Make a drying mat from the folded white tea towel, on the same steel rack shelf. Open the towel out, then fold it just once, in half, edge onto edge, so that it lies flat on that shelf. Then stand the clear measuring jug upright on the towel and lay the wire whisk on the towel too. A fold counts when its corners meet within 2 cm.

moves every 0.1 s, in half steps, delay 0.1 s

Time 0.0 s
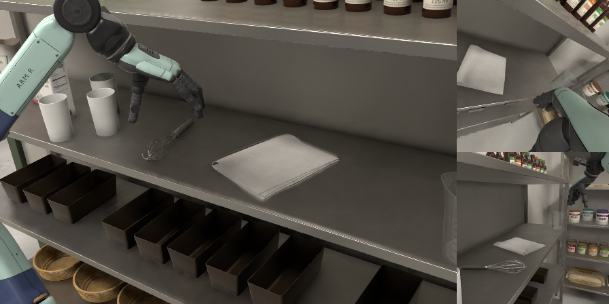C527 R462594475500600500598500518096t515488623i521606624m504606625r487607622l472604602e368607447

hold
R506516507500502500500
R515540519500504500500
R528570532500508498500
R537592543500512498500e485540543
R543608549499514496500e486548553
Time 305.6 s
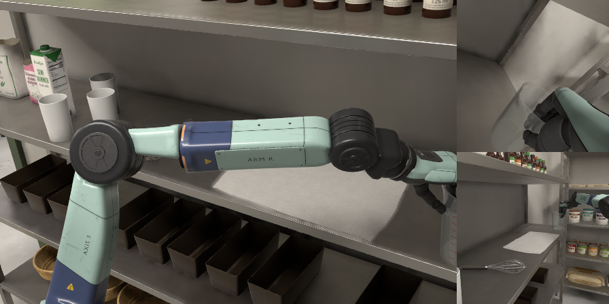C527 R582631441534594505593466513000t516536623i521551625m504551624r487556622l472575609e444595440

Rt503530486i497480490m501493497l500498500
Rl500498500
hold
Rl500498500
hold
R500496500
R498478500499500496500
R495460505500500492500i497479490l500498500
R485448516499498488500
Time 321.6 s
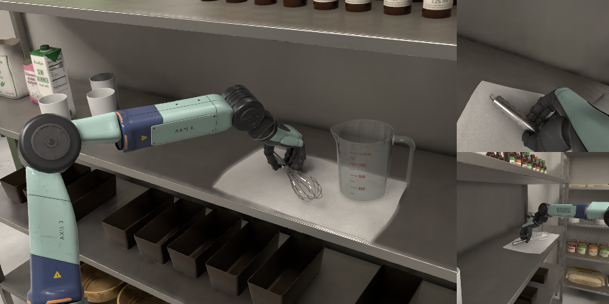C527 R518654527497598518586494550015t516533624i521565625m504561625r488557622l473559609e413599457

hold
hold
Rt500512497i500493498m500494498r500499499
Rt500504499i500498499m500498499r500499500
Rt500499500i500501500m500501500r500501500l500501500
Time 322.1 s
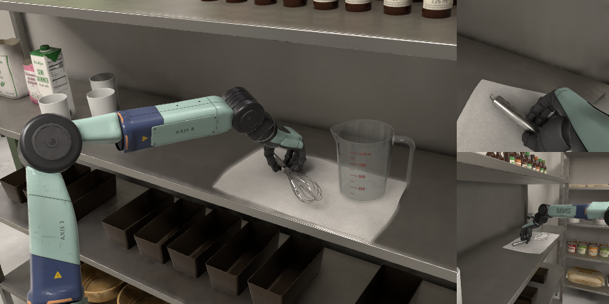C527 R518655527497598518586494550015t516532624i521565625m504561625r488557621l473559609e413598457

Rt500498500i500504500m500504500r500504500l500504500
Rt500496499i500505500m500505500r500505500l500506500
Rt500483499i500517500m500517499r500519500l500520500
Rt500484500i500514500m500516500l500517500
Ri500507500m500512500l500513500
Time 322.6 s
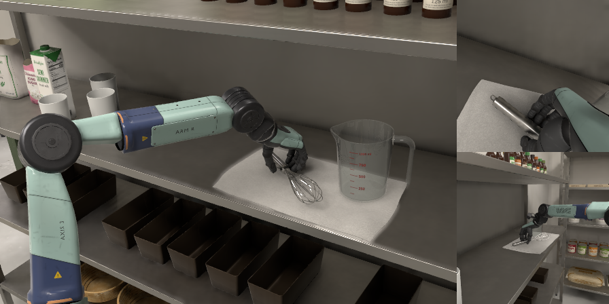C527 R518655527497598518586494550037t516522624i521576625m504572625r487569622l472573610e413598457

Rr500507500l500505499
hold
hold
Rl500501500
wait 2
R500472498t499489500i500512500m500512500r500512500l500510499
R498442492t499477500i500523500m500523500r500523500l500519495
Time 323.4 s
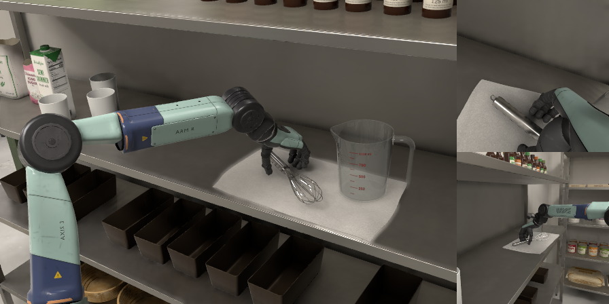C527 R518655527497598518586494550051t516514624i521579625m504580625r487580622l472582609e413598457

R491416481499498496500t500477499i500522500m500524500l500519493
R481410465500498492500t500484498r500512499l500512494
R467410440500496484500i500505499r500507499
R456418418501496477500m500502500
R452430411500496475500i500502499e439450375
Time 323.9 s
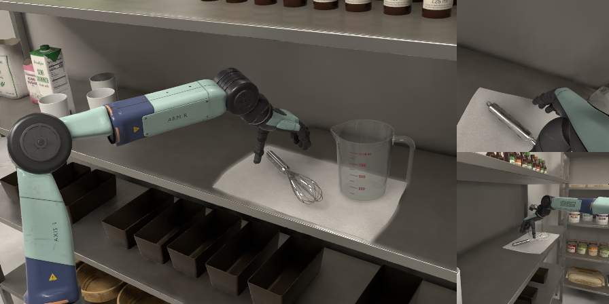C527 R516641523500598518586490551096t515488623i521604625m504605625r487604622l473601604e410595451

R455444416501496477500e451456370
R459456421499496480500e455470387
R461466421498496484500e443486417
R459474415499496488500e424502450
R455476406500496490500e409516472
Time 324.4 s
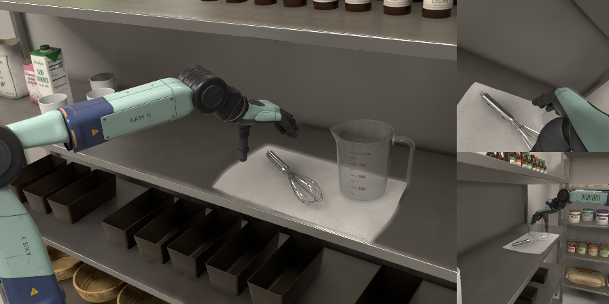C527 R508629507515597519582477553096t515487623i521602625m504606625r487607621l473601604e399587428

R448476395498494490500e397524475
R442474384498494490500e395530472
R441476382498494490500e400532470
R444476388498494492500e408536477
R452480402499496494500e423534489
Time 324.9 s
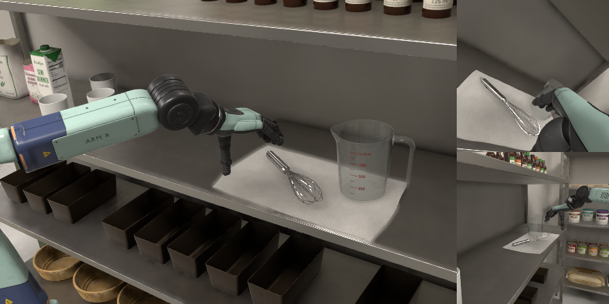C527 R498625486521596519578472556096t515487623i521602625m504606625r487607621l473601604e380592422

R461486423499496494500e441530495
R476492452
R488496476
hold
hold
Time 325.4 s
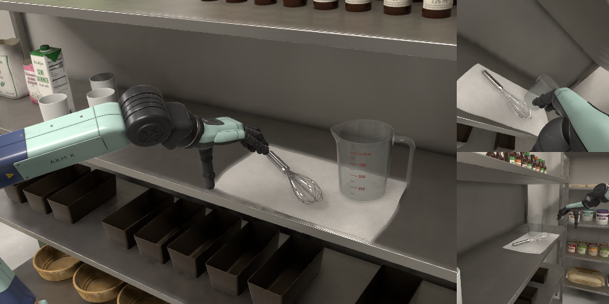C527 R491622472525595519575469558096t515487623i521602625m504606625r487607621l473601604e369597420

hold
hold
hold
hold
hold
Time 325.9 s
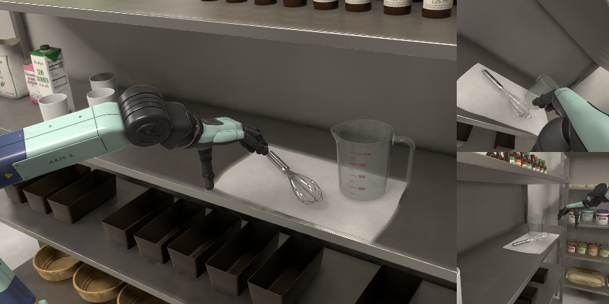C527 R491622472525595519575469558096t515487623i521602625m504606625r487607621l473601604e368597420

hold
hold
hold
hold
hold
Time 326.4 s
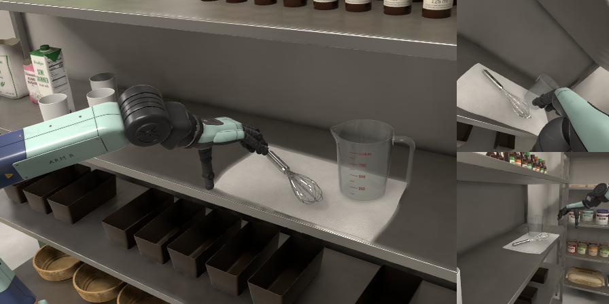C527 R491622472525595519575469558096t515487623i521602625m504606625r487607621l473601604e368597420

done
